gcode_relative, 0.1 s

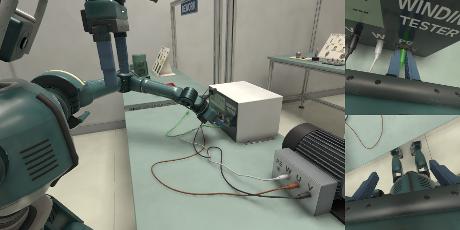R 288 5 392, 0 0 -100, 0 -100 0, 110. L 596 434 59, 69 16 -71, 22 -98 0, 12. Base. Camera 391 -424 469, -1 93 -38, 100 -2 -6

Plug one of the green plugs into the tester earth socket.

T2 G91 G1 X1.4 Y0.4 Z0.0 A0.0 B0.0 C0.0 S0.3
